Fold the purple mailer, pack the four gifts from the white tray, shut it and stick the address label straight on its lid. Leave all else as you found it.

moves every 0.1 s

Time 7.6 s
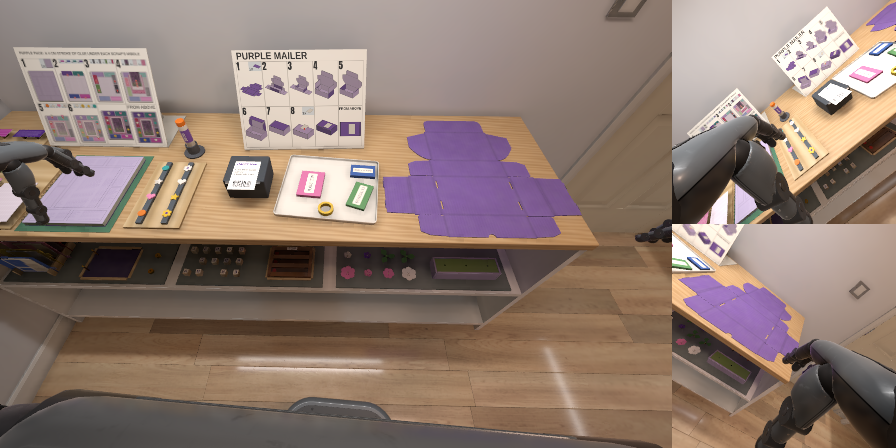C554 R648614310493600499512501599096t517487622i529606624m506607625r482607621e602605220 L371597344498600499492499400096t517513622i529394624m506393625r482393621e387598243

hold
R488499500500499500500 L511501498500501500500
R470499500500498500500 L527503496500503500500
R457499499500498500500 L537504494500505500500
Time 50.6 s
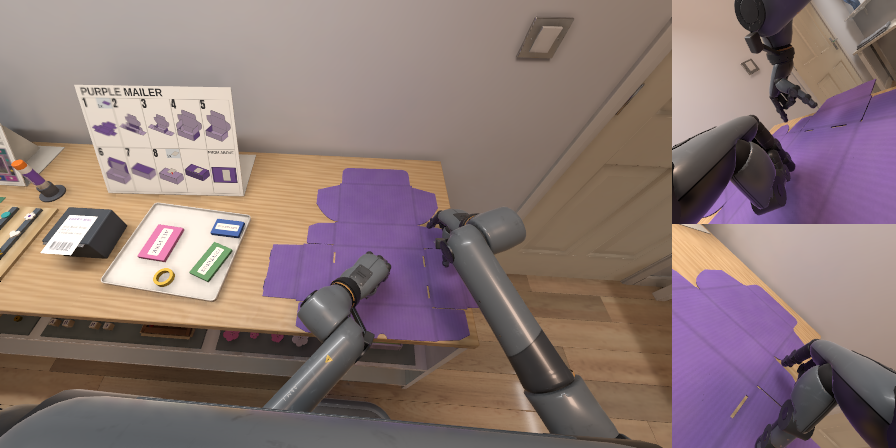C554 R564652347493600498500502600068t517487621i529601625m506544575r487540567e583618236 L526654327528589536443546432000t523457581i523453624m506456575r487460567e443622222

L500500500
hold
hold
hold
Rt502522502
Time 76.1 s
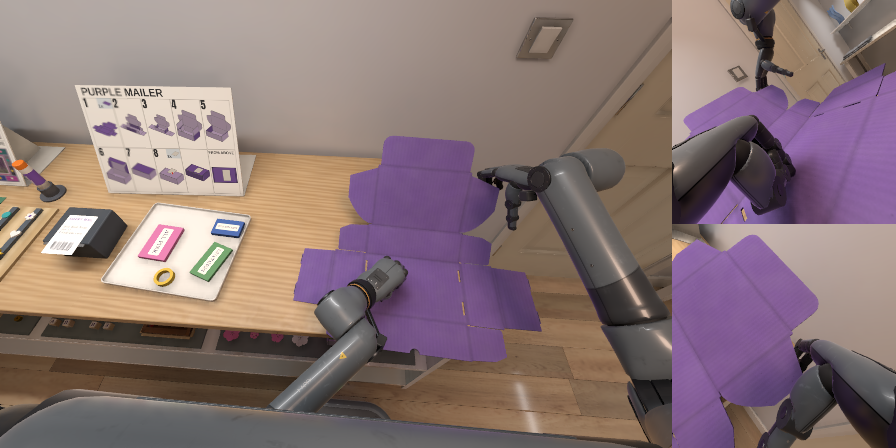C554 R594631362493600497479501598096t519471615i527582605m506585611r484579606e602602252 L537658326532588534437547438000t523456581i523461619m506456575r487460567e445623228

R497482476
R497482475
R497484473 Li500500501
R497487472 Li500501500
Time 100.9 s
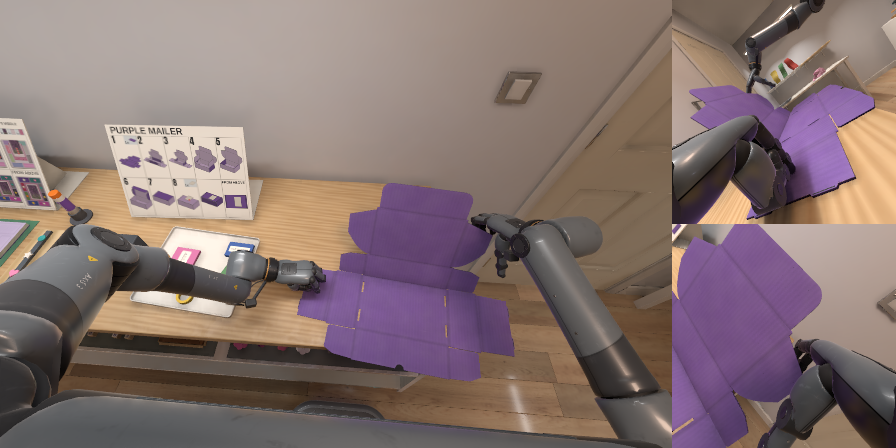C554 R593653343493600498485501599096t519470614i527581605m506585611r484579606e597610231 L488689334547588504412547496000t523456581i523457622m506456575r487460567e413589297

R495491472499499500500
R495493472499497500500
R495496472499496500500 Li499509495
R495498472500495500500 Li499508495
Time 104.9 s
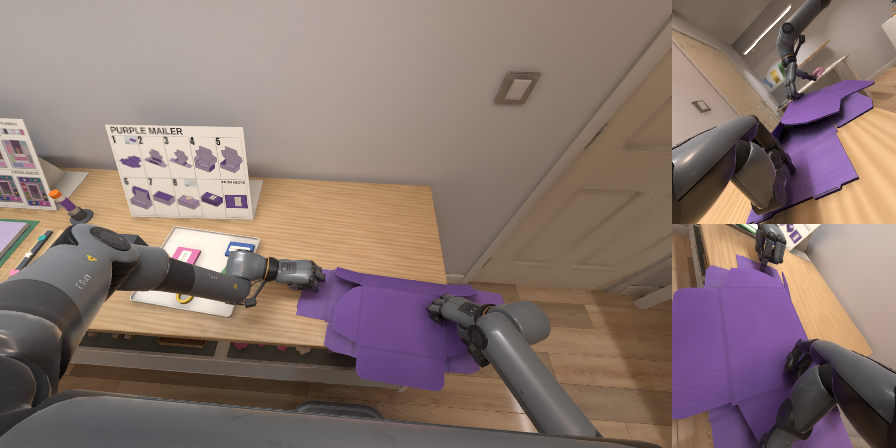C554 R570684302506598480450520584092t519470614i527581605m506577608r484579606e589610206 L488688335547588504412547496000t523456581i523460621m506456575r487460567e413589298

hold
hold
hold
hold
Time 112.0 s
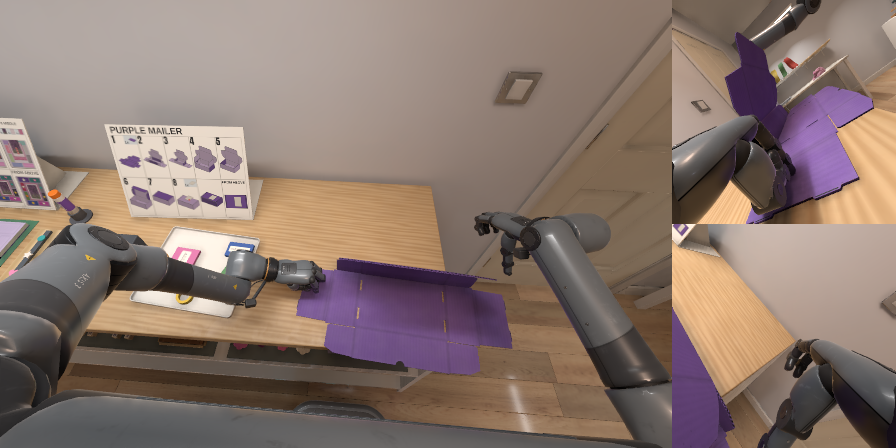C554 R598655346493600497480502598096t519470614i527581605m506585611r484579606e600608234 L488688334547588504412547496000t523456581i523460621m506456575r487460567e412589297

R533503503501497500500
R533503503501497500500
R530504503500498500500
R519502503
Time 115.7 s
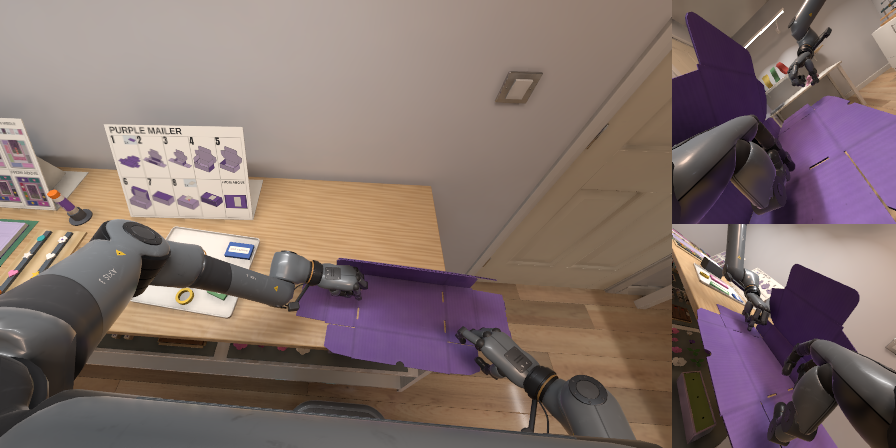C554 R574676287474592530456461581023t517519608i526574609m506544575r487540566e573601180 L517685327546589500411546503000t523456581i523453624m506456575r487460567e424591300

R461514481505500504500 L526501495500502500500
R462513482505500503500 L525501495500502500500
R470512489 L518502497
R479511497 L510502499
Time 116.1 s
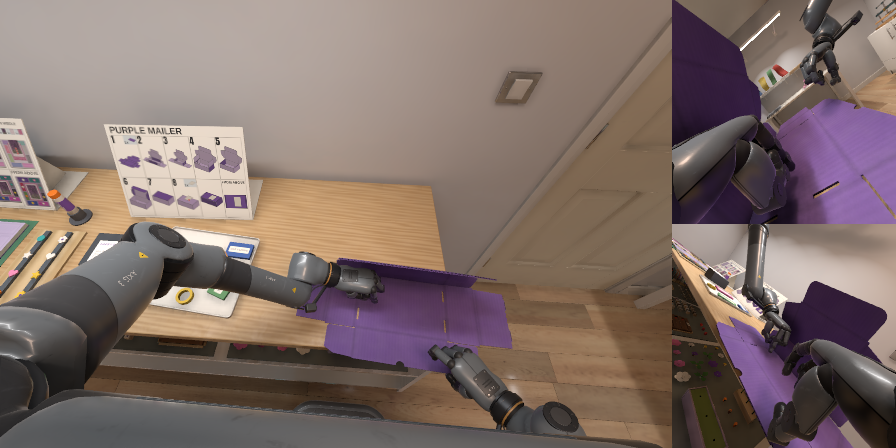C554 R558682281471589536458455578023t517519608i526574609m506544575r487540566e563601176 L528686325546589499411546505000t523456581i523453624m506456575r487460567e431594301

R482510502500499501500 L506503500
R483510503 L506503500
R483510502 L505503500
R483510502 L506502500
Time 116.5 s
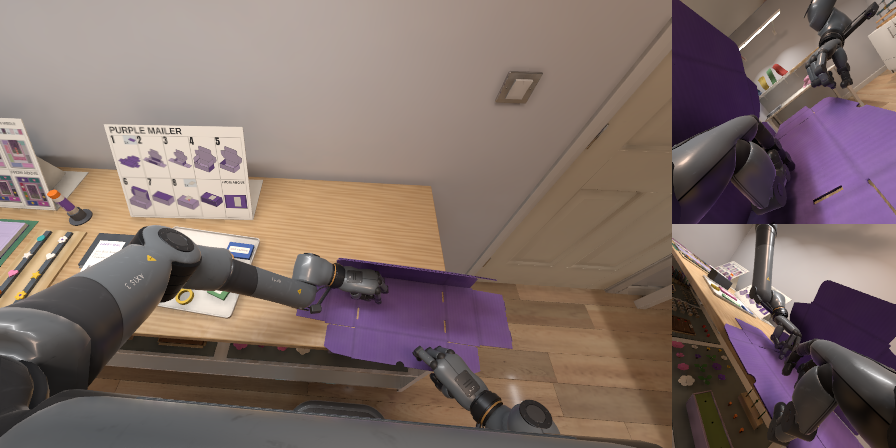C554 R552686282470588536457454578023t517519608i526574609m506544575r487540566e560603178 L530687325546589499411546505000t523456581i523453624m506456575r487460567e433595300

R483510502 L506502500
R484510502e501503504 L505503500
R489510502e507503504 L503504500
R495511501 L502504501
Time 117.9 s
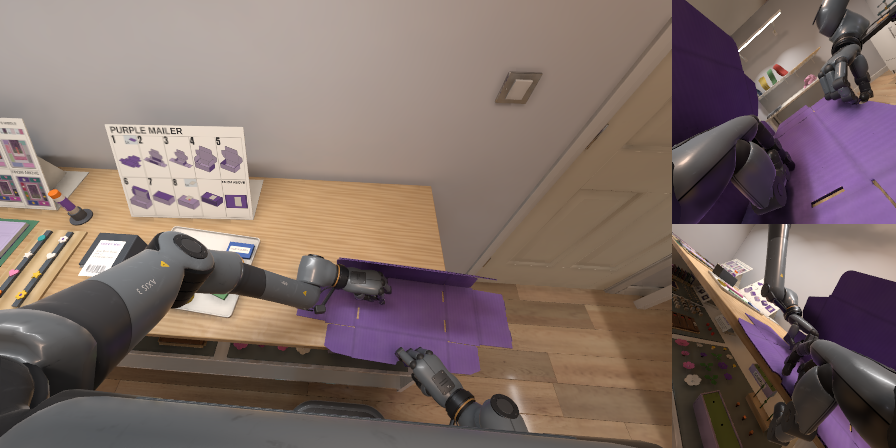C554 R544696284470588536457454578023t517519608i526574609m506544575r487540566e560608184 L532689326547588499412547505000t523456581i524452624m506456575r487460567e438597299

hold
hold
R501500501
hold
R501500502
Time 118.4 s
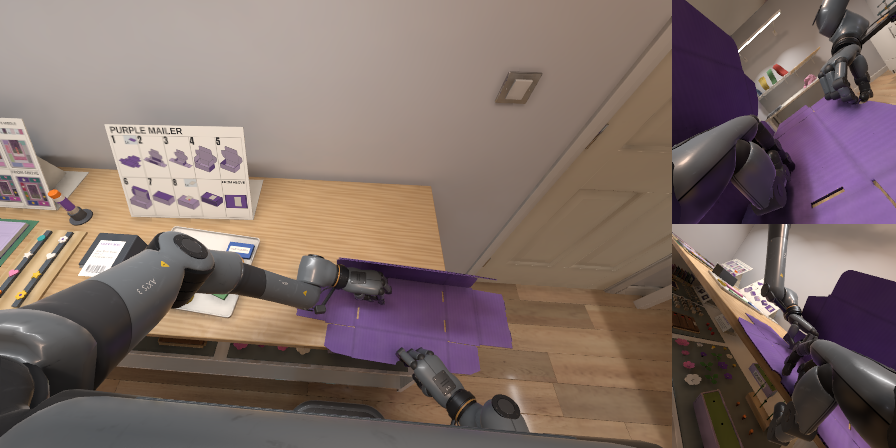C554 R544697284470588535457454578023t517519608i526574609m506544575r487540566e560608184 L533689326547588499412547505000t523457581i523453624m506456575r487460567e438597299

R500500507
R500500514
R499500518
R499499517 Li500501500
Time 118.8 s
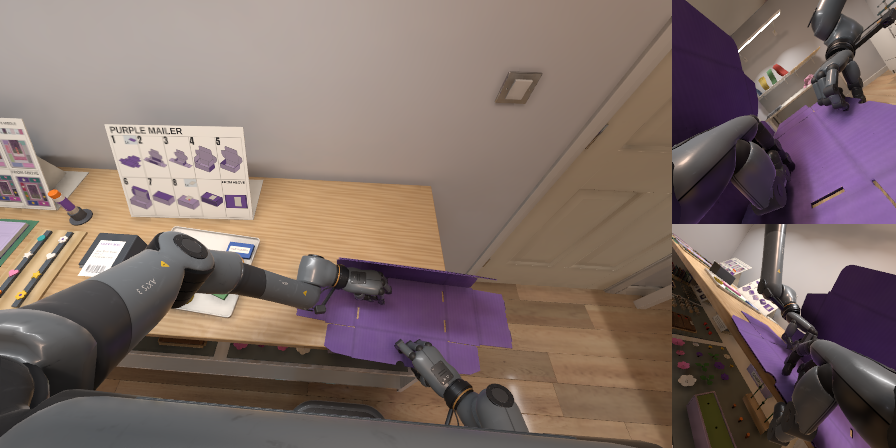C554 R544697289470588535457454578023t517519608i526574609m506544575r487540566e561610186 L533689326547588499412547505000t523457581i523453624m506456575r487460567e438597299

R500494510
R502488504 Li500499500
R503484502 Li500501499
R503481504 Li500501499
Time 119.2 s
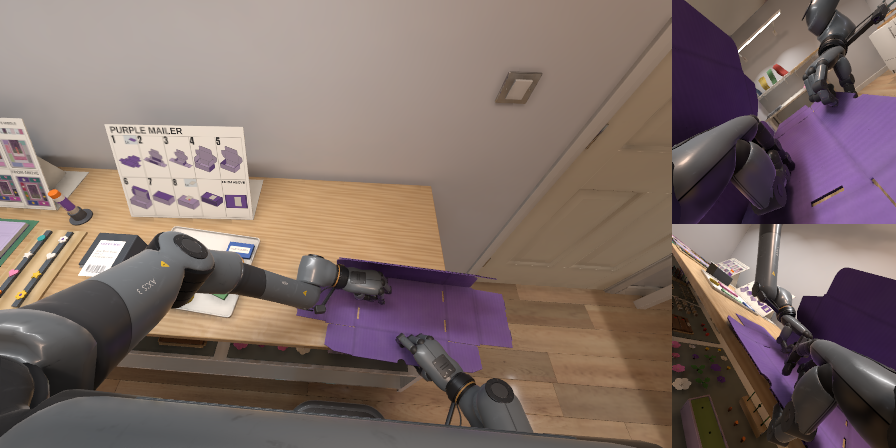C554 R544691291470588535457454578024t518518608i526574609m506544575r487540566e563609186 L532689326547588499412547505000t523457581i524452624m506456575r487460567e438597299

R503480506 Li500500499
R503481508t500502499
R503482510
R504482512t499503498
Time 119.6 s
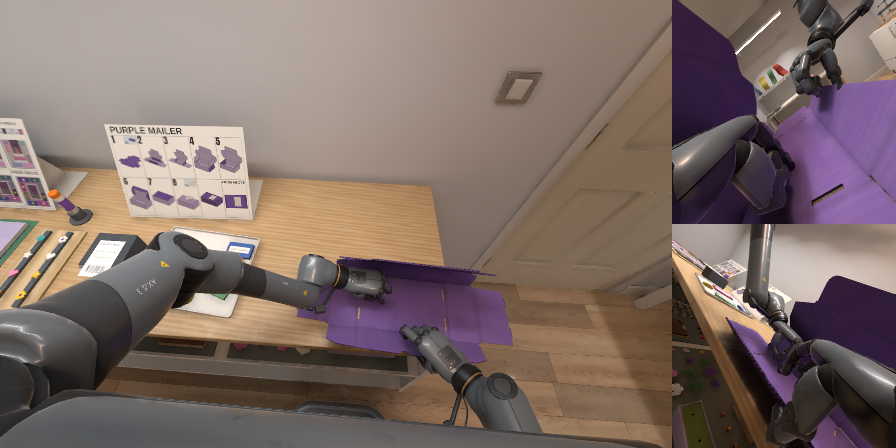C554 R545684294469588536457454578025t518517609i526574609m506544575r487540566e565607184 L533689326547588499412547505000t523457581i524452624m506456575r487460567e438597299

R505484514
R505487516
R505489518t499504498 L499507498
R505491518
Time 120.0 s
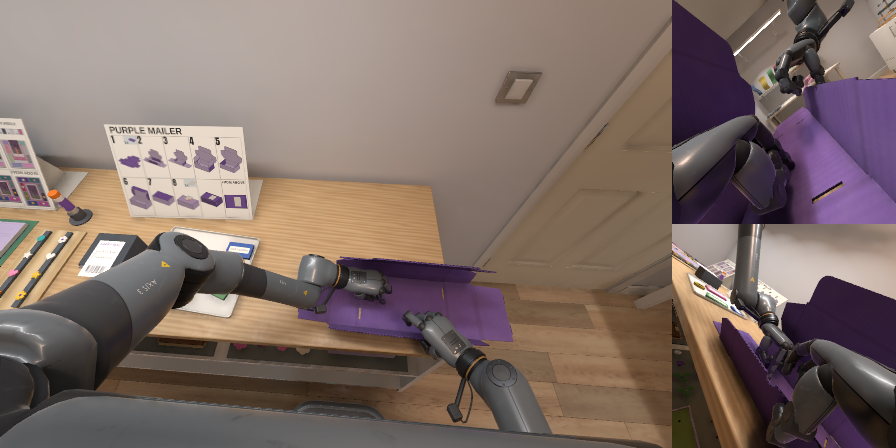C554 R547679300469588535458454578025t518517608i526574609m506544575r487540566e567608186 L533689326547588499412547505000t523457581i524451624m506456575r487460567e438597299

R505494520t499504498 Li500500499
R505496521t499505498
R505499521t499504498
R505502521t498504498
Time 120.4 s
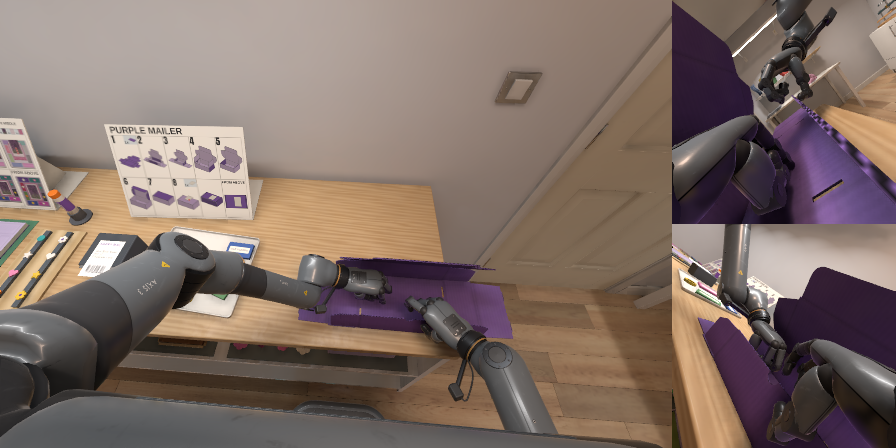C554 R549677309469588535458454578023t518519607i526574609m506544575r487540566e569612192 L533689326547588499412547505000t523457581i524451624m506456575r487460567e438597299

R505506520 Li500500499
R505508518
R504507513t498502500
R503505508t498501501 Li500499500
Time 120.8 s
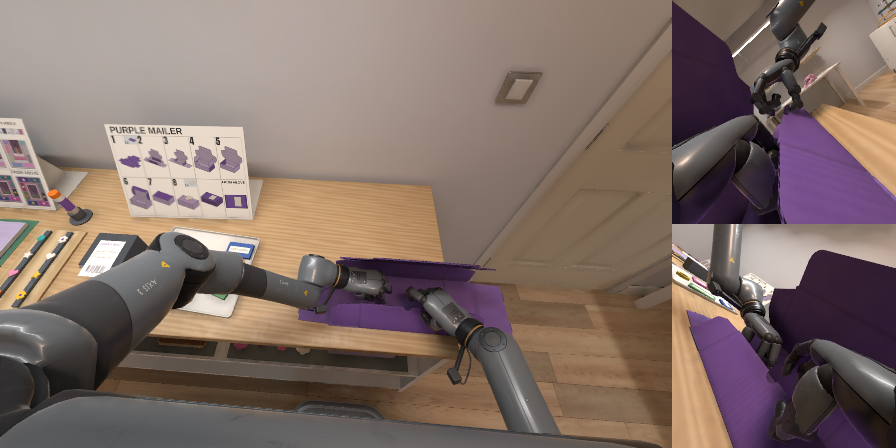C554 R551680315469588536458454578021t517522606i526574609m506544575r487540566e571615198 L533689326547588499412547505000t523456581i524451624m506456575r487460567e438597299

R502504504
Rt499499502
hold
Rt499498502
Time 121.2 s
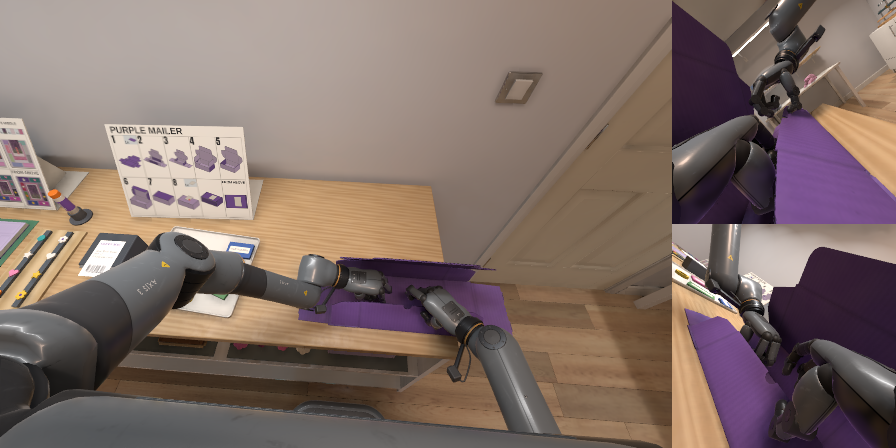C554 R551680316470588536457454578020t517522607i526574609m506544575r487540566e571615199 L533689326547588499412547505000t523456581i524450625m506456575r487460567e438597299

hold
R501504502t499497501
R501504503
R501505504t499497501
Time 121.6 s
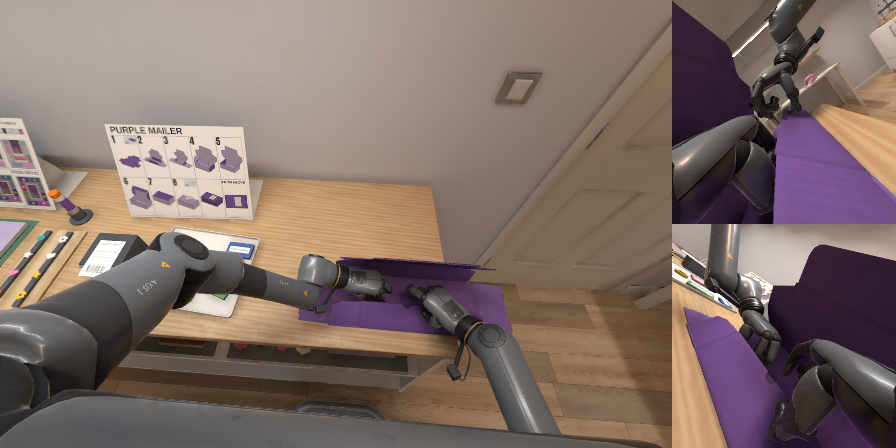C554 R551680317470588536457454578022t517520607i526574609m506544575r487540566e571616200 L533689326547588499412547505000t523456581i524450625m506456575r487460567e438597299

R500505504t499497501
R500504505
R500504504t499497501
R501503503
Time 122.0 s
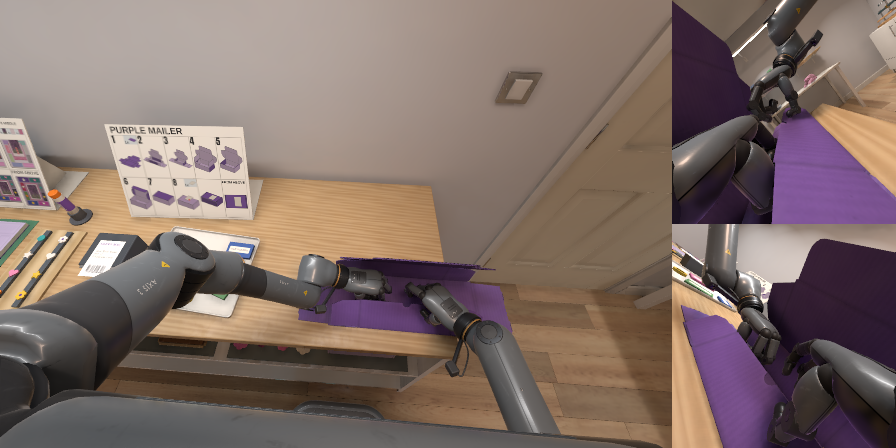C554 R551681319470588536457454578024t517519607i526574609m506544575r487540566e571616202 L533689326547588499412547505000t523456581i524450625m506456575r487460567e438597299

hold
hold
Rt498499501
hold
Li500499500
hold
Rt498500501
hold
Rt497500501
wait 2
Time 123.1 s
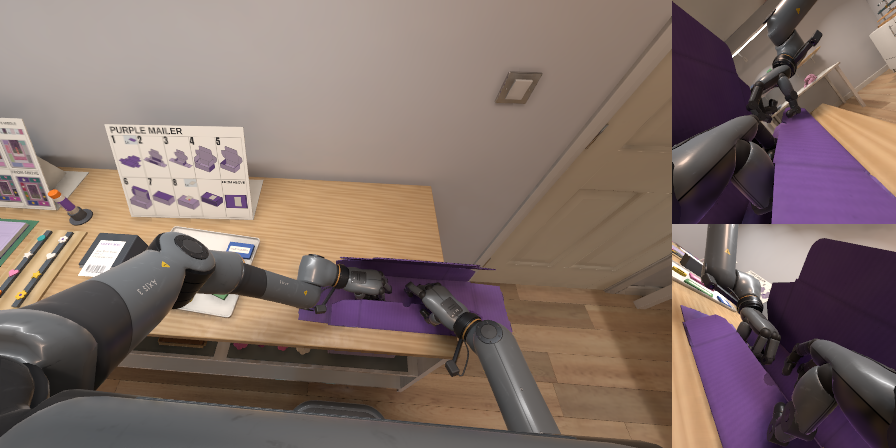C554 R551681319470588535458454578024t517519608i526574609m506544575r487540566e571616202 L533689326547588499412547505000t523456581i524450625m506456575r487460567e438597299

hold
hold
hold
Rt498500501
hold
hold
hold
hold
Rt498501501
hold
hold
hold
Rt498500500
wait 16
Rt497501501
hold
hold
Rt498501500
hold
hold
hold
hold
hold
hold
hold
Rt498500501
R500501500
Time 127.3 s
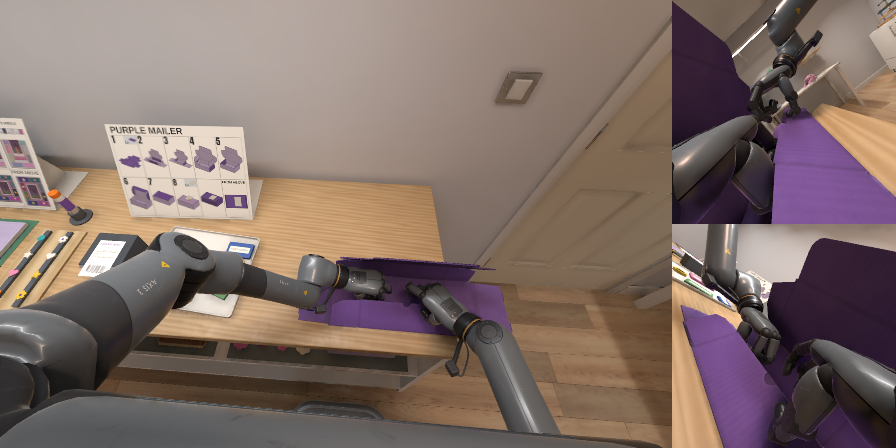C554 R551681319470588535458454578023t517519608i526574609m506544575r487540566e571616202 L533689326547588499412547505000t523456581i524450625m506456575r487460567e438597299

R500497495
R500492488
R499492482t499500500e495492482
R499495480
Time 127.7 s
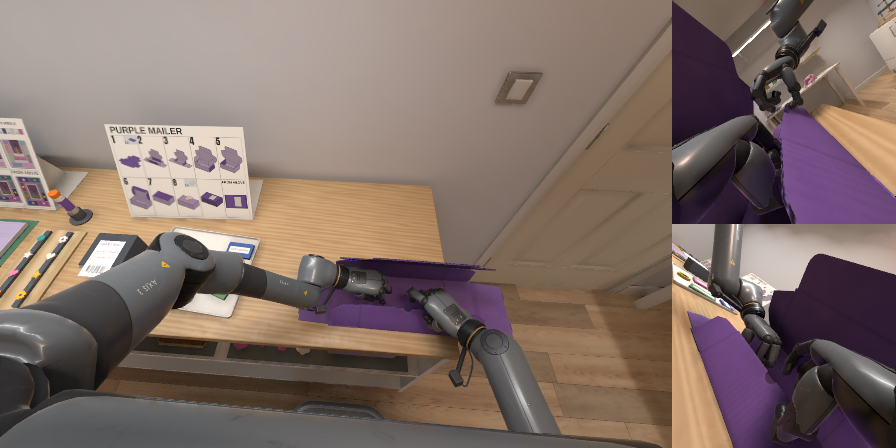C554 R551678313470589535457454578023t516520608i526574609m506544575r487540566e570614197 L533689326547588499412547505000t523456581i524450625m506456575r487460567e438597299

R498498479t500499500
R499500480t501499500
R498503480
R498506480
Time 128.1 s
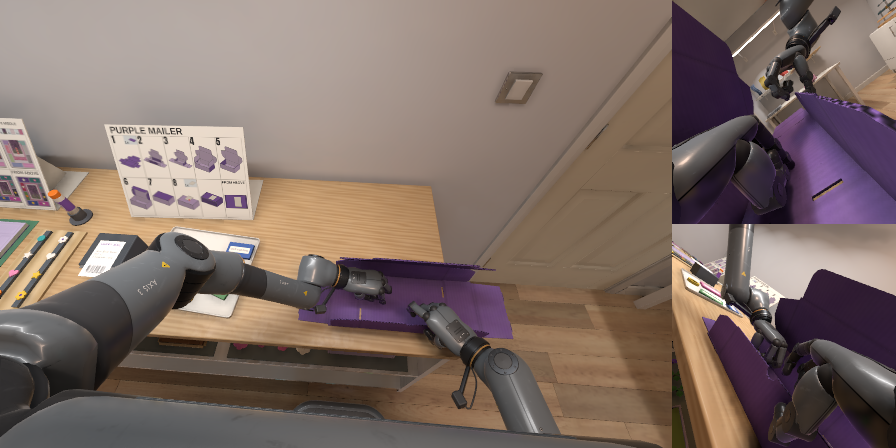C554 R550678304470589535457454578023t516519608i526574609m506544575r487540566e569610190 L533689326547588499412547505000t523456581i524450625m506456575r487460567e438597299

R499509480t501500500
R499510483
R500507490
hold
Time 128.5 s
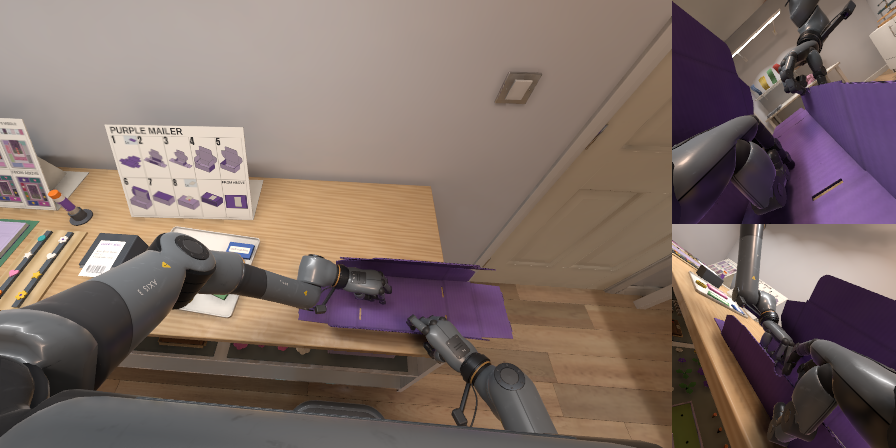C554 R550681298470588536457454578023t517519608i526574609m506544574r487540566e569608186 L533689326547588499412547505000t523456581i524450625m506456575r487460567e438597299

hold
Rm500499502
R502500501
R508488498
R516476495499499500500m500500502
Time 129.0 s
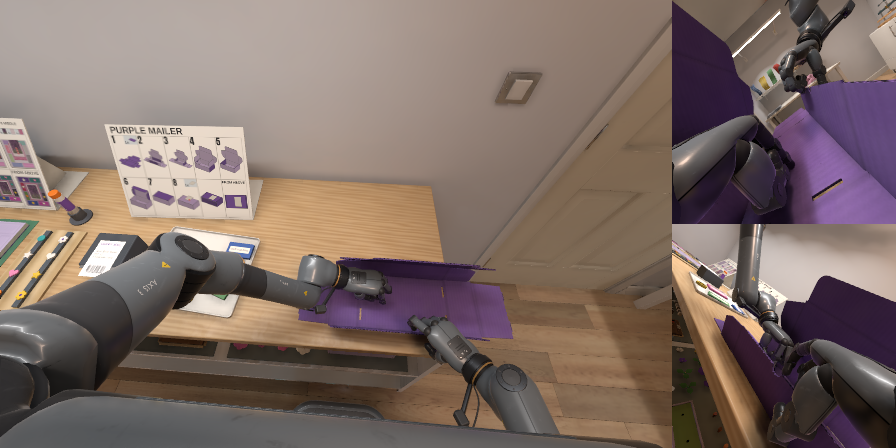C554 R551679297470589536457454578023t517519608i526574609m506543575r487540566e569607184 L533689326547588499412547505000t523456581i524450625m506456575r487460567e438597299

R527478492497494498500m500501500
R537487490496488496500
R543493489495485495500
R545495489494485495500
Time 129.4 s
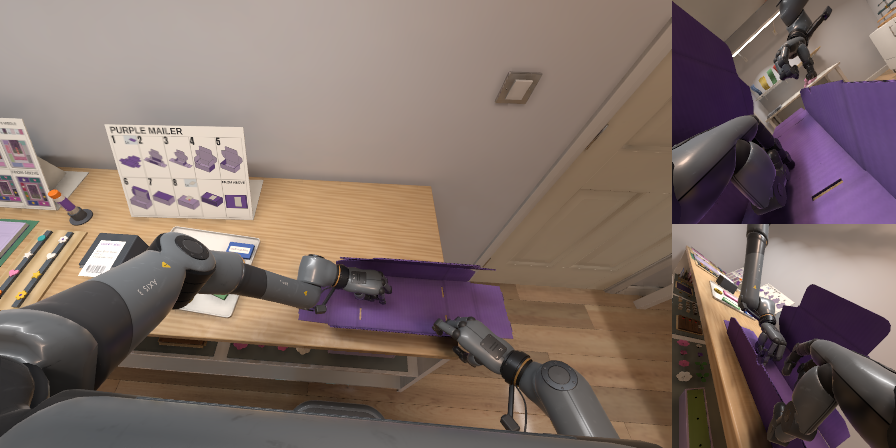C554 R565672293470592526444461573023t517519608i526574609m506544575r487540566e581601184 L533689326547588499412547505000t523456581i524450625m506456575r487460567e438597299

R544494490494485495500
R543493490494485495500
R543493491494486495500
R542494492495486494500
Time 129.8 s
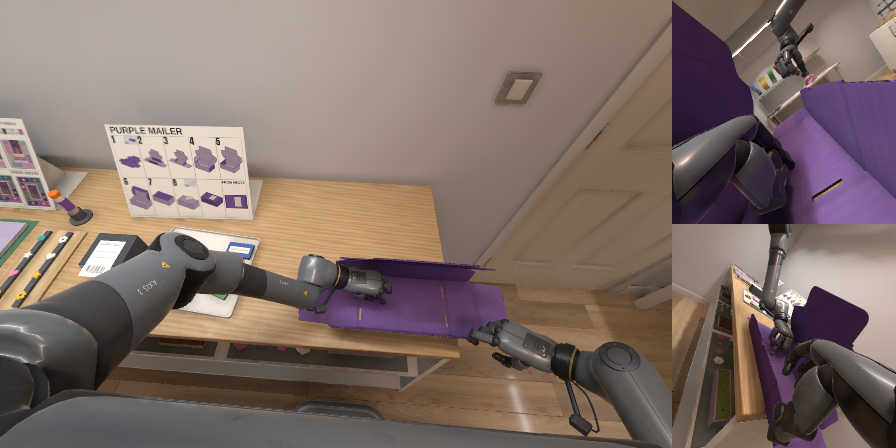C554 R581670288473595514428470563023t517519608i526574609m506544575r487540566e595596189 L533689326547588499412547505000t523456581i524450625m506456575r487460567e438597299

R537502497496486493500
R532510502496486493500
R529514505496487492500
R528514506496487492500
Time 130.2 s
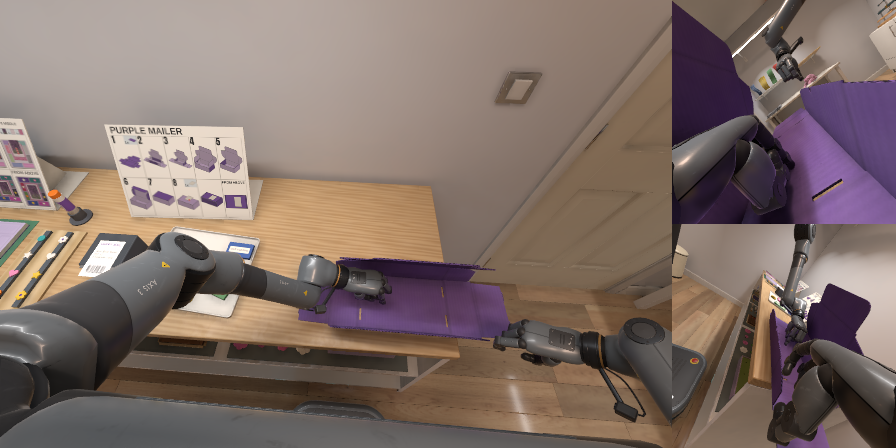C554 R598672287482598503413483547023t517519608i526574609m506544575r487540566e603595199 L533689326547588499412547505000t523456581i524450625m506456575r487460567e438597299

R527514505497487492500
R527514505497487492500
R528514505497487491500
R528514505497488491500
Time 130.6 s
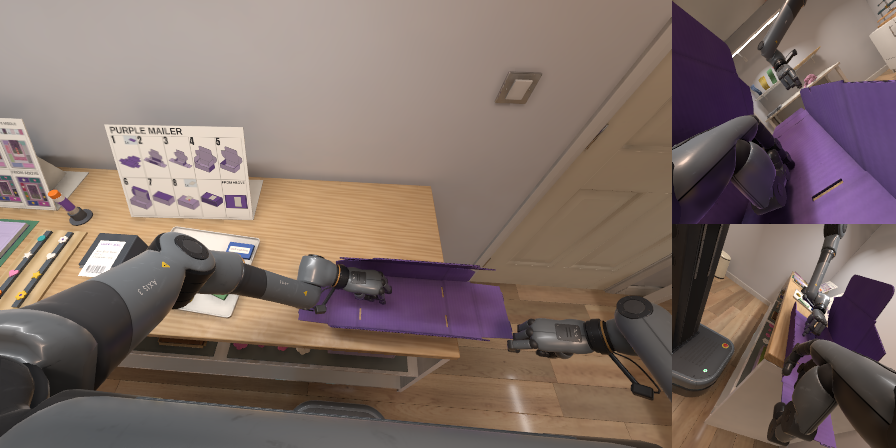C554 R610678289494600496404495529023t517519608i526574609m506544575r487540566e609595211 L533689326547588499412547505000t523456581i524450625m506456575r487460567e438597299

R527514505497488491500
R524512505497488492500
R515507503498492495500
R506503501
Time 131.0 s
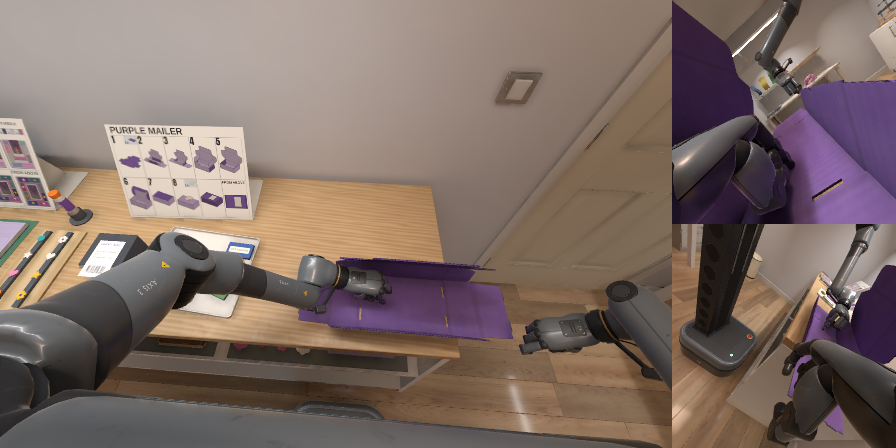C554 R620683290505600492401506514023t517519608i526574609m506544575r487540566e611596221 L533689326547588499412547505000t523456581i524450625m506456575r487460567e438597299

hold
hold
hold
R500500501
R499500501
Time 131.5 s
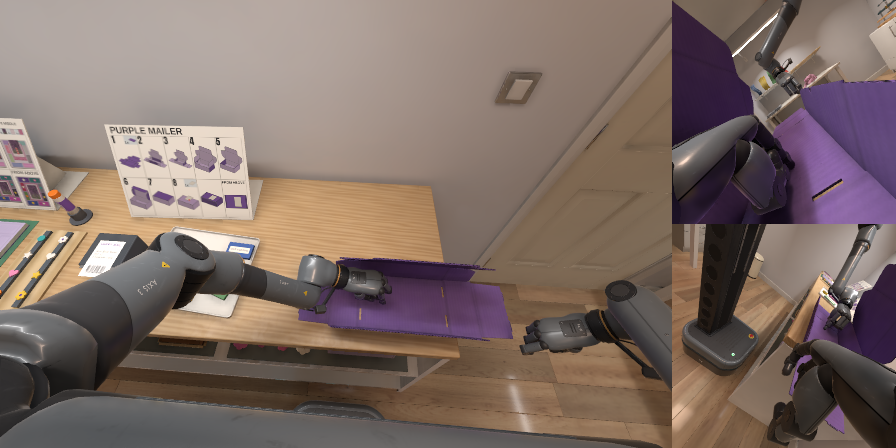C554 R620683290506600492401507513023t517519608i526574609m506544575r487540566e611596221 L533689326547588499412547505000t523456581i524450625m506456575r487460567e438597299

R499500501
hold
hold
R500500501i499493503
hold
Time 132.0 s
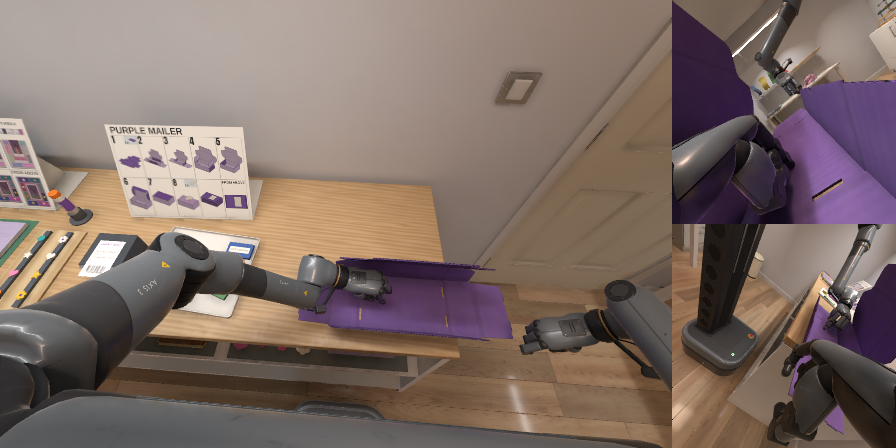C554 R620683291506600492401507513022t517519608i526570611m506544575r487540566e611596221 L533689326547588499412547505000t523456581i524450625m506456575r487460567e438597299

Ri499493502
Ri501514503
Ri501514503
Ri501514503
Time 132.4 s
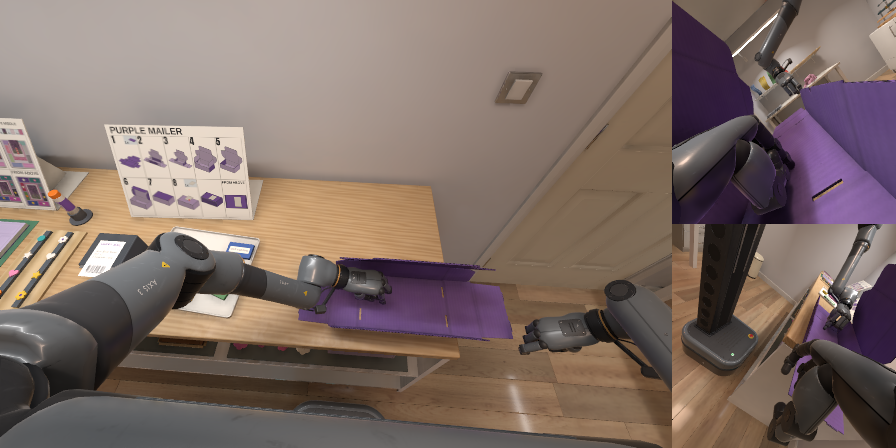C554 R620683291506600492401507513026t517519608i527580615m506544575r487540566e611596221 L533689326547588499412547505000t523456581i524450625m506456575r487460567e438597299

Ri501515501
Ri501515500
Ri501515499
Ri501515498
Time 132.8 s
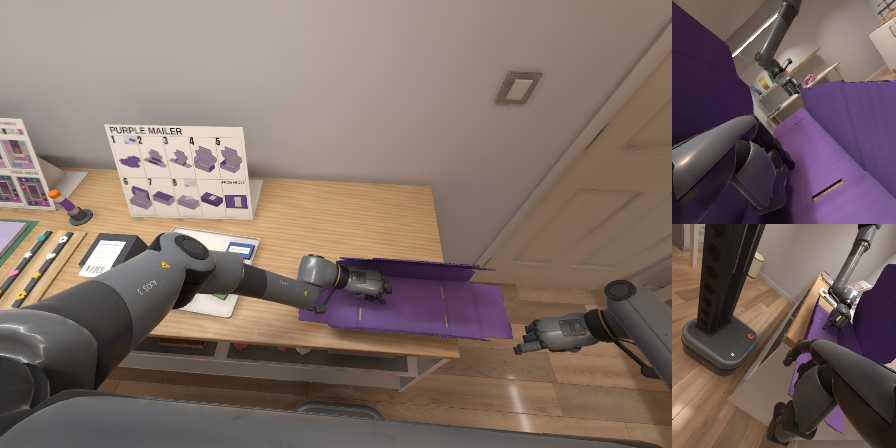C554 R620683291506600492401507513036t517519608i529598616m506544575r487540566e611596221 L533689326547588499412547505000t523456581i524450625m506456575r487460567e438597299

Ri501515497
Ri501515496
R500501501i502515495
R499504501i501514494
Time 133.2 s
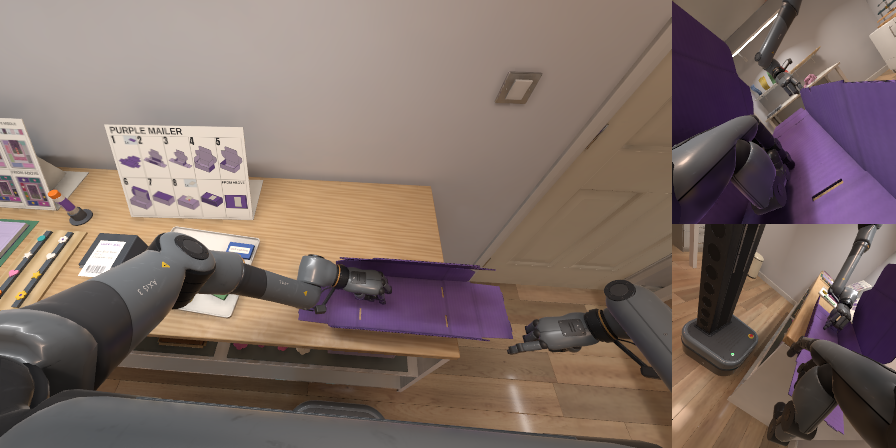C554 R620684291506600492401507513045t517519608i531618611m506544575r487540566e611596221 L533689326547588499412547505000t523456581i524450625m506456575r487460567e438597299

R497506501i501511495
R497507501i501508496
R497508501i501506497
R497508502i501505498
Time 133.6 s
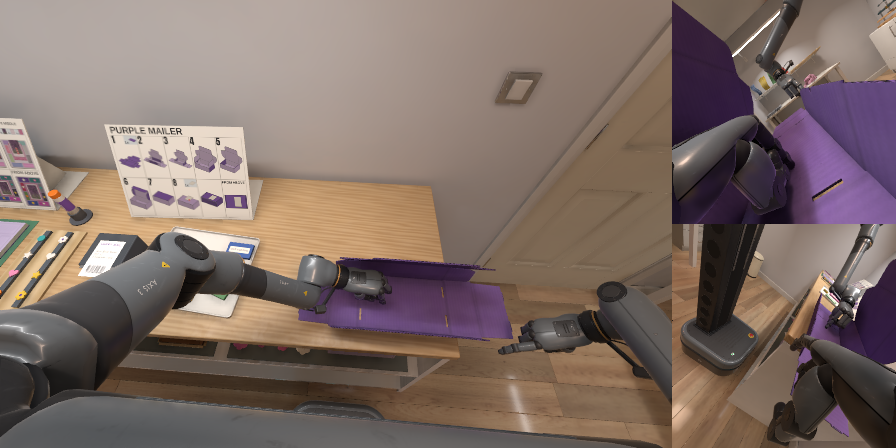C554 R619686291506600492401507513050t517519608i532628606m506544575r487540566e610597222 L533689326547588499412547505000t523456581i524450625m506456575r487460567e438597299

R497507502i500504498
R498507502i500504498
R498507501i500504498
Ri500504498
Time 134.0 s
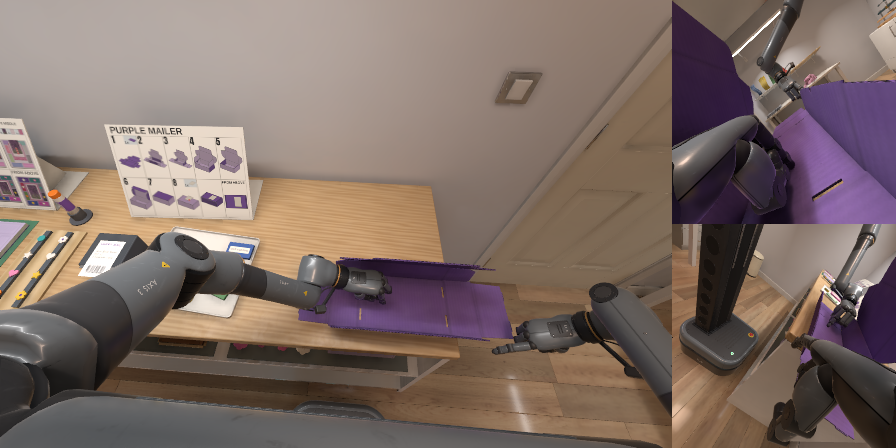C554 R617689292506600492401507513054t517519608i532634603m506544575r487540566e609599224 L533689326547588499412547505000t523456581i524450625m506456575r487460567e438597299

Ri500504498
Ri500504498
R500501500i500504498
R499501501i500504497
R494503504i500504496
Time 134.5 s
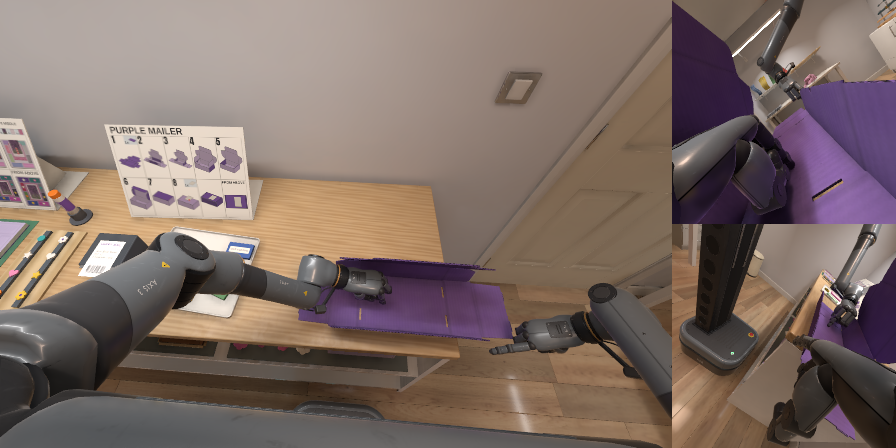C554 R617690292506600492401507513057t517519608i533640599m506544575r487540566e609599224 L533689326547588499412547505000t523456581i524450625m506456575r487460567e438597299

R488504508
R484505509
R485505510
R493501515
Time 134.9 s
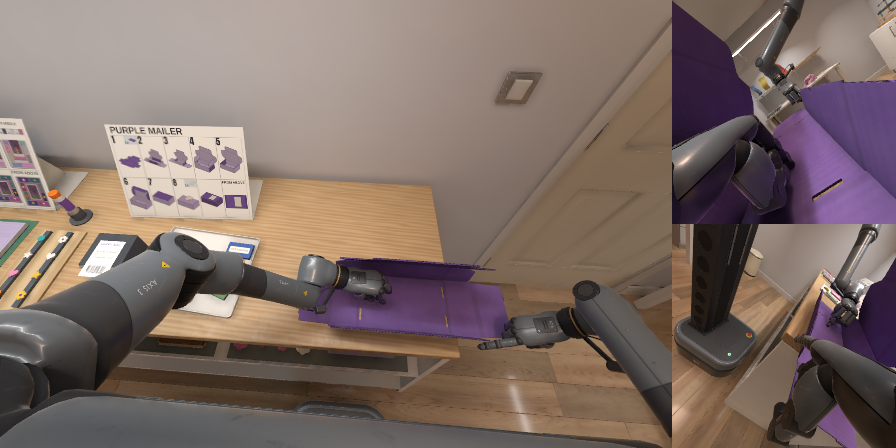C554 R611692295506600492401507513058t517519608i533643596m506544575r487540566e607601225 L533689326547588499412547505000t523456581i524450625m506456575r487460567e438597299

R500497520 Li500499500
R502495522
R499495522i500499500
R495495522
